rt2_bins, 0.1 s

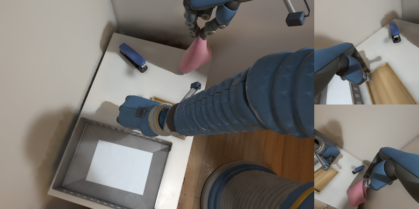R 755 121 293, 6 1 -100, 70 71 5, 0, tips 22 62 197, 30 85 201, 11 72 101, -19 69 90. L 665 361 33, -4 -4 -100, -77 -64 5, 0, tips 27 -62 198, 30 -88 201, 11 -72 102, -19 -69 90. Camera 469 417 817, 27 -15 -95, -49 -87 0

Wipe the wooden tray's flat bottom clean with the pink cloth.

0 128 128 128 128 128 128 255 128 128 128 128 128 128 128 128 128 128 128 128 128 128 128 128 128 128 254 128 128 128 128 128 128 128 128 128 128 128 128
